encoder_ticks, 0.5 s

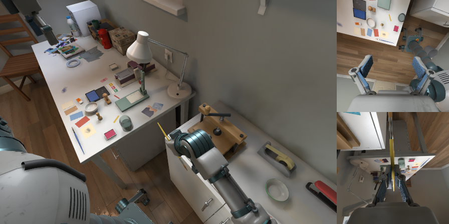R joints 58 44 -66 124 73 -67 -4, 407 -35 178, 14 57 -81, -97 22 -1, 7. L joints 7 124 21 107 131 -103 26, 317 399 506, 0 0 -100, 0 -100 0, 96. Torso joints 405. Base. Camera 186 -251 752, 45 44 -78, 65 -76 -5
2713,2543,1293,3455,2873,1287,1997,7,2130,3457,2290,3260,3543,876,2346,96,405,0,0,2048

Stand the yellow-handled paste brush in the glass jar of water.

2681,2356,1261,3379,2713,1378,2097,0,2131,3457,2290,3261,3544,877,2346,96,405,0,0,2048
